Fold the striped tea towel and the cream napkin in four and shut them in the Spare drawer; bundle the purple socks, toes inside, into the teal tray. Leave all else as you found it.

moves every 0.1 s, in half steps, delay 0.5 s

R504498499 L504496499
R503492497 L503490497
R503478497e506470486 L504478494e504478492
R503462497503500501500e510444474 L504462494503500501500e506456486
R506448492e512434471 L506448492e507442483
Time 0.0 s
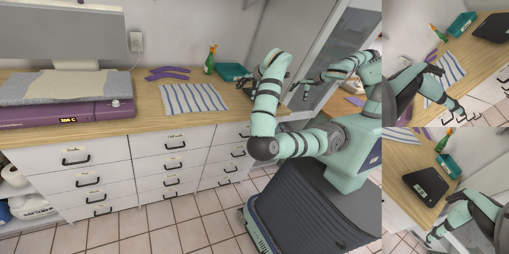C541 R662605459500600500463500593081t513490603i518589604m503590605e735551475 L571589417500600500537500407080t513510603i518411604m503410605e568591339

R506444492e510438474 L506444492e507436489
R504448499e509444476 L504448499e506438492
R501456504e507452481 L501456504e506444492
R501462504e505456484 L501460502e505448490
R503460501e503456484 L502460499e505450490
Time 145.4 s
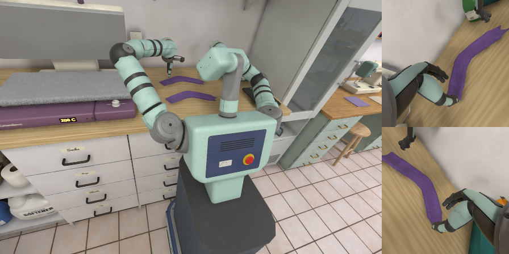C541 R530615511500600500456500590045t513511605i517567605m503568605e608598473 L480615496500600500511500401044t513490604i518433605m503432605e447562408

R503530495 L503530495
R503522495 L501522496502500499500
R501510497 L499510498
R499504498
L501498497
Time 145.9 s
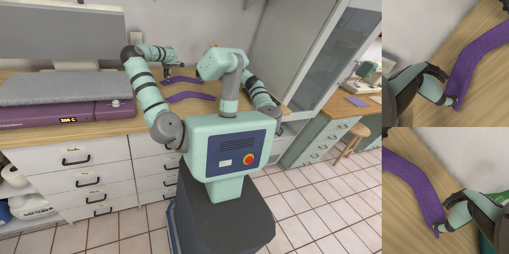C541 R528628520500600499472501596045t513511605i517567605m503568605e603604473 L477628504500600499529499404044t513489604i518433605m503432605e452566415

hold
Rm500499501
hold
L501498497
hold
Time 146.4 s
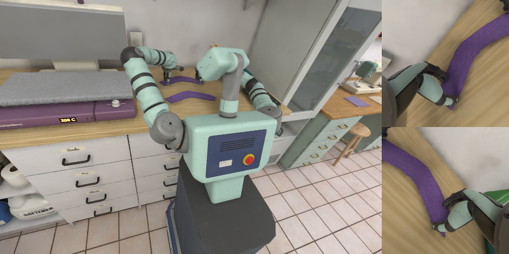C541 R528632519500600500472500596044t513511605i517567605m503568605e604606473 L477632504500600500529500404044t513489604i518433605m503432605e451567416

Rt500505500i500495500m500495500 Lt500495500i500505500m500505500
hold
Rm500495500 Lt500495500i500505500m500505500
Rt500505500i500496500m500495500 Lt500496500i500505500m500505500
Ri500496500m500495500 Lt500496500i500505500m500505500
Rt500505500i500496500m500495500 Lt500496500i500505500m500505500
Rt500505500i500496500m500495500 Lt500496500i500505500m500505500
Rt500505500i500496500m500495500 Lt500496500i500505500m500505500
Rt500505500i500496500m500495500 Lt500496500i500505500m500505500
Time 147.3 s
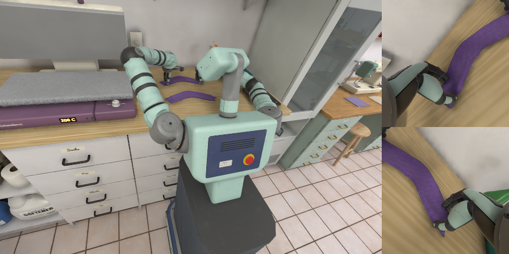C541 R528632519500600500471500596035t513515605i517563605m503563605e604606473 L477632504500600500529500404035t513485604i518437605m503437605e452567416

Rt500505499i500496500m500495500 Lt500496500i500505500m500505500
Rt500505499i500496500m500495500 Lt500496500i500505500m500505500
R501496497t500505500i500496500m500495500 Lt500496500i500505500m500505500
Ri500496500m500495500 Lt500495500i500505500m500505500
Rt499503500i500496500 Lt500495500
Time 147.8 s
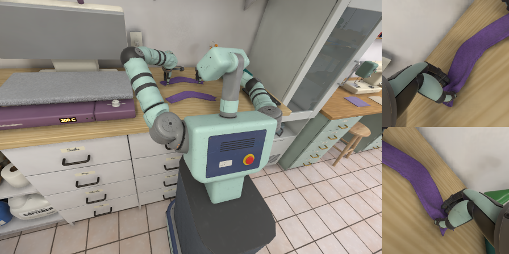C541 R528632519500600500471500596022t513522605i517557605m504555605e604606473 L477632504500600500529500404022t513480604i518445605m503445605e452567416

Rt499504500i500495500 Lt500495500
Rt500506498i500497499m500498499 Lt499495500
Rt502519493i500489496m500494497 Lt501488496i500509497m500505498
Rt504528486i499483492m500490495 Lt502478490i499516493m500509496
R501488496t503523489i499485493m500491496 L501488496
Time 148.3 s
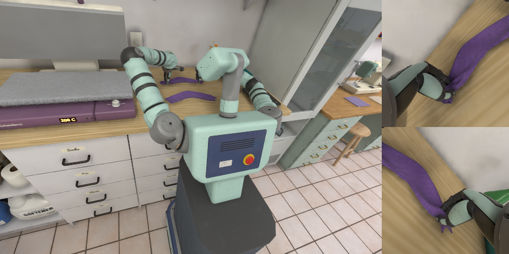C541 R528631519500600500471500596009t513528605i517551605m504548605e604606473 L477632504500600500529500404009t513474605i518452606m503452605e452567416

R502474493t503521490i498488494m501492497 L502474493t501484494i499512496m501506498
R505458488t502518492i497489496m501493498 L505458488t501487495i499509496m501504498
R507446481t502516493i500490496m501494498 L507446481t500489496i499508497m501503499
R507438468t502514495i500491497m501495498 L509438470t500491497i498506498
R511434455t502512496i500493497 L514434458t500493498i499505498m500502499
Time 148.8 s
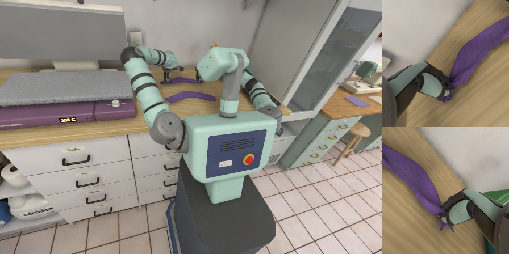C541 R528631519500600500471500596000t513534603i520546604m503546604e604606473 L477631504500600499529499404001t513469604i518455605m503455605e451567416

R516438438t501509497i500495498m501497498 L521438441t500495499i499504499m500502500e495464459
R522448424t501507498i499496499m500497499 L527448426t500496499i500503499m500501500e488470457
R524466419t500506498i499497499 L527466422t500496499i500502499e479486461
R522488419t500505498m500497499 L526488422i500502499e471500469
R520510424t500504499i500498499m500498499 L520510426t500497499e471508476
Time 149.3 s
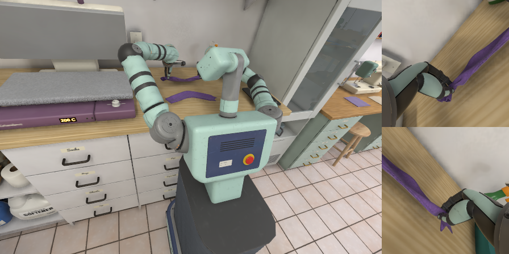C541 R530619514500600500471500596000t513533604i518547605m503545605e606597473 L479619499500600500528500404001t513470604i518456605m504456605e450560409

R518522431t500503499 L518524431e477506480
R517530436 L519532435i500502500e477514488
R516534440 L518534439e481514493
R514538447 L516538446t500498500
R513536456t500504499 L511538456
